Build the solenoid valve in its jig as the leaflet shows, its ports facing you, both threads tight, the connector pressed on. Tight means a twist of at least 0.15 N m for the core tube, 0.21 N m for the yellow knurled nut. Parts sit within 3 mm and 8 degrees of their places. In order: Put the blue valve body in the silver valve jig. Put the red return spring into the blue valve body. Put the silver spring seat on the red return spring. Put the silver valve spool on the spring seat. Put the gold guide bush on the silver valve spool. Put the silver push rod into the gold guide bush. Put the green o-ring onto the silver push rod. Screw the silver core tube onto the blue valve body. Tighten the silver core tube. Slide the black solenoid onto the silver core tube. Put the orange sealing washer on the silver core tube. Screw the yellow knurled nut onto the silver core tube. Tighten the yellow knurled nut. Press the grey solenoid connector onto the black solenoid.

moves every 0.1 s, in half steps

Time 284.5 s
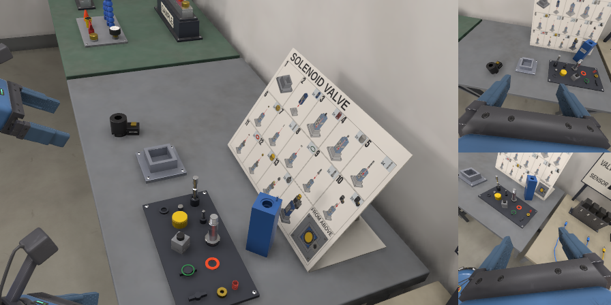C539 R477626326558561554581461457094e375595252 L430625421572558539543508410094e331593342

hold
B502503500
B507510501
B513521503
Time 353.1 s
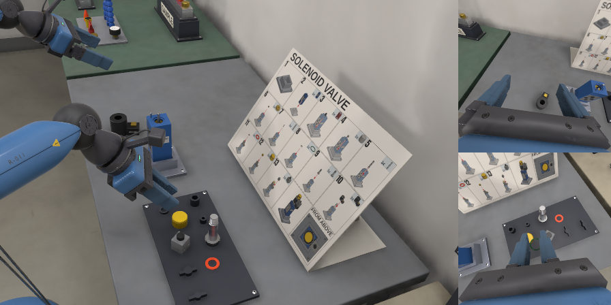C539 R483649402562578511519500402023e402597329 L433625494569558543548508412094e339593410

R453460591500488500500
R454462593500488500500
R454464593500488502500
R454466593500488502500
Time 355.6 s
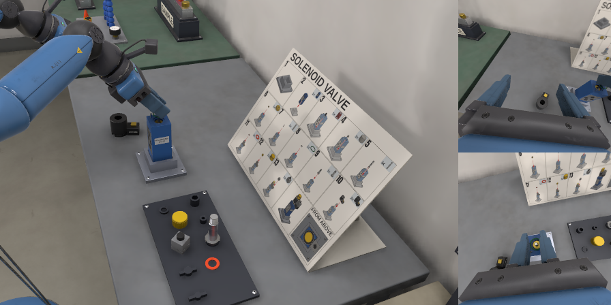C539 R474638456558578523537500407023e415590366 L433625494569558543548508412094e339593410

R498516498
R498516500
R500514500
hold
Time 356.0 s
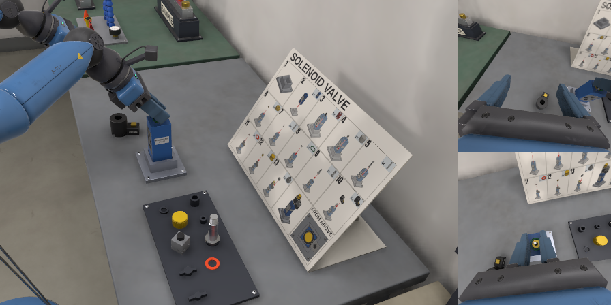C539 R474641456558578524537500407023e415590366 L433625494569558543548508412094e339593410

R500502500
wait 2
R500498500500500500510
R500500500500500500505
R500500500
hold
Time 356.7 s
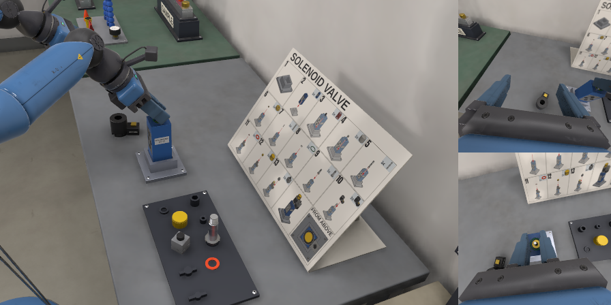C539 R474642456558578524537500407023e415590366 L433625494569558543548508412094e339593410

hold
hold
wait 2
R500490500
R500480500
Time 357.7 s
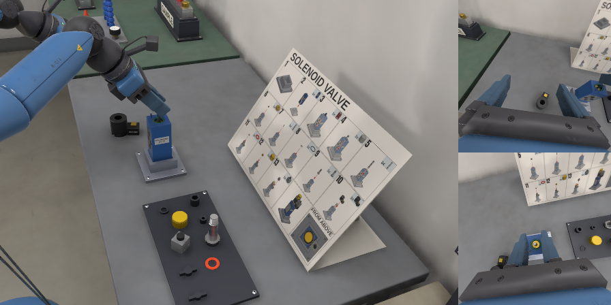C539 R474635454557579523536501407029e415591365 L433625494569558543548508412094e339593410

R533494440502512520500
R540508425501516524500
R544516417499516527500
R546520415498516529500
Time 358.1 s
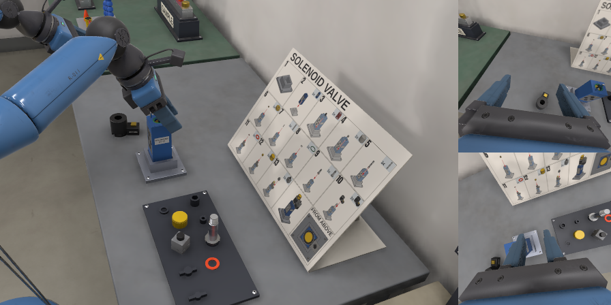C539 R483636439544588519526507404037e418592358 L433625494569558543547508412094e339593410

R544526416497518527500
R544528417495520527500
R544530416495520527500
R544530416495518526500
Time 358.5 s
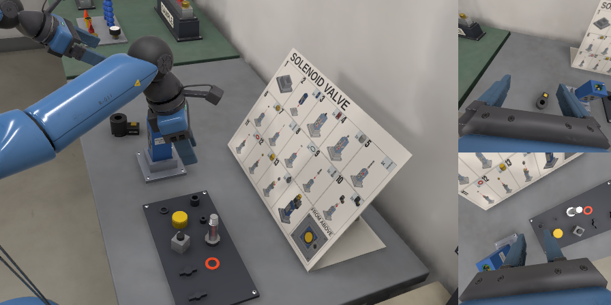C539 R493642420526596511510509401037e424592354 L433625494569558543548508412094e339593410

R542532416493520526500
R541532420491520526500
R536532427491518524500
R532530436492516520500
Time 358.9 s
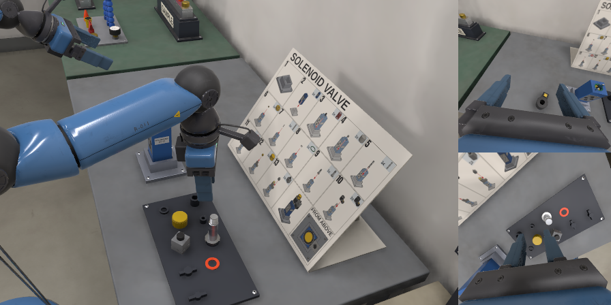C539 R501649403508600504494504400037e432590353 L433625494569558543548508412094e339593410

R521522455493512514500
R511516473496506509500
R504508489
hold
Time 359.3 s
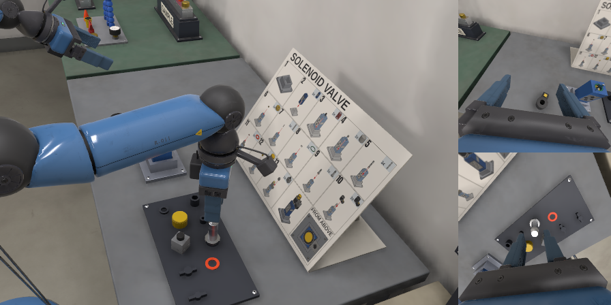C539 R504654396500600500488500401037e437589353 L434625494569558543548508412094e339593410

hold
hold
hold
hold
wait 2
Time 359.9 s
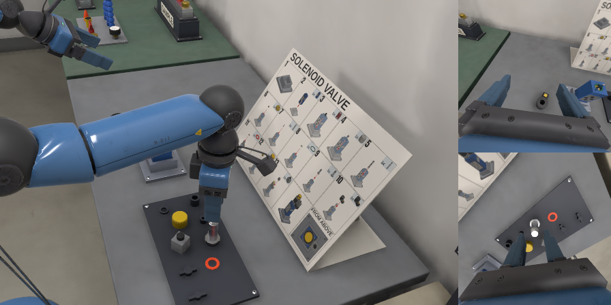C539 R505653396500600500488500401037e437589353 L434625494569558543548508412094e339593410

R502518500
R502538500
R500550498
R500554500500502500500
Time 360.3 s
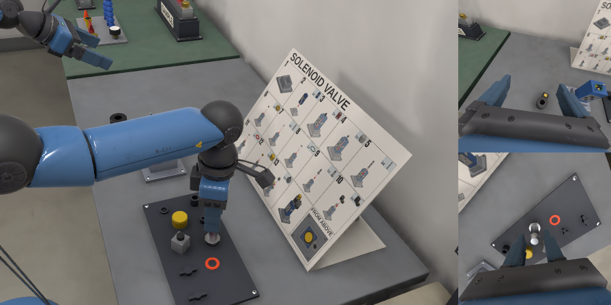C539 R505662396500600500488500401037e438588354 L433625494569558543548508412094e339593410

R500546500
R500532500
R500524500
R500518500
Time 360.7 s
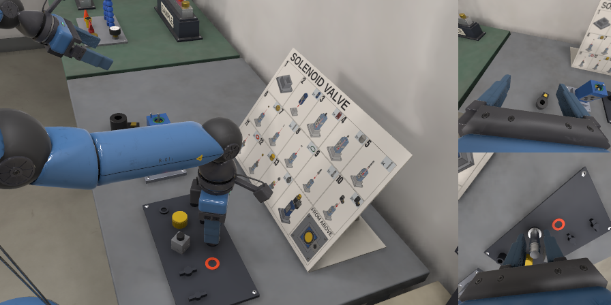C539 R505669396500600500488500401037e440587355 L433625494569558543548508412094e339593410

R500510500
hold
hold
R498500498500500500463
hold
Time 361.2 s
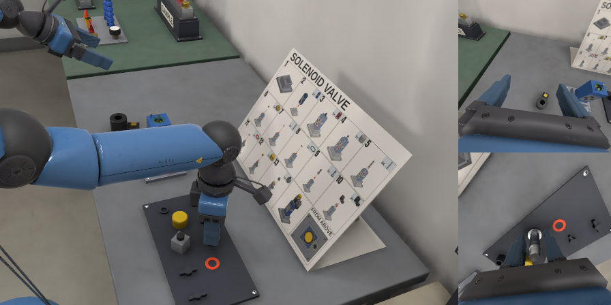C539 R505670396500600500488500401037e440587355 L434625494569558543548508412094e339593410

hold
hold
hold
hold
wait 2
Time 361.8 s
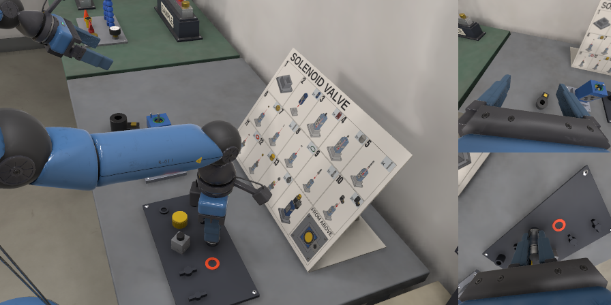C539 R505670395500600500488500401018e440587355 L433625494569558543548508412094e339593410

R500482502502498498500
R498466509503494493500
R493456524507488486500
R485452536512482481500
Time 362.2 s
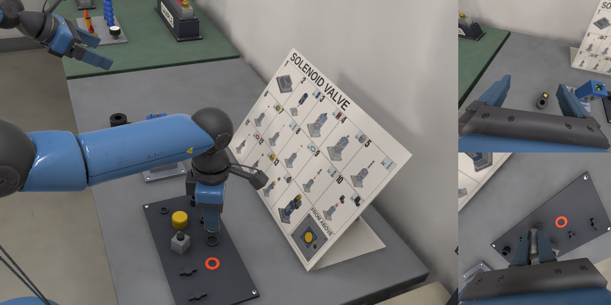C539 R504663399507600504494505400018e435589353 L434625494569558543548508412094e339593410

R479450549516478476500
R475450556516476476500
R470450563516474478500
R466450572514472479500
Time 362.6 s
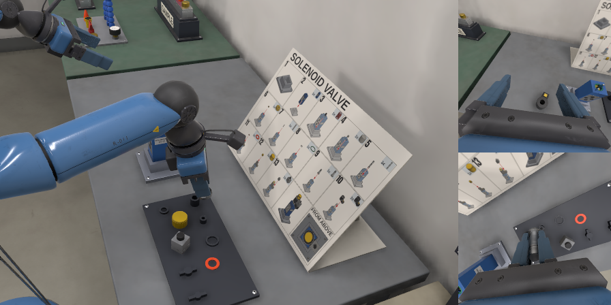C539 R498652412523596519515516402018e424593350 L433625494569558543548508412094e339593410

R461450577511470483500
R456448583506468491500
R452450585499468496500
R450452584492468502500
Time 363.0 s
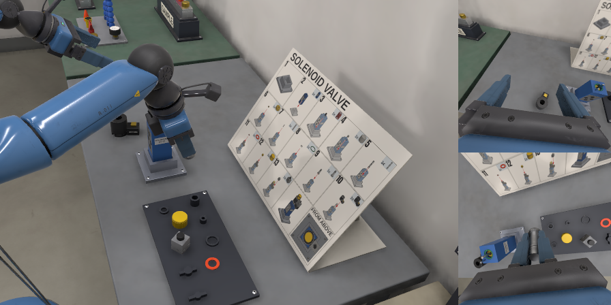C539 R488641430523594526539516409018e422593353 L433625494569558543548508412094e339593410

R450456577486470509500
R453462571480472512500
R456468564478474513500
R459472559477476515500
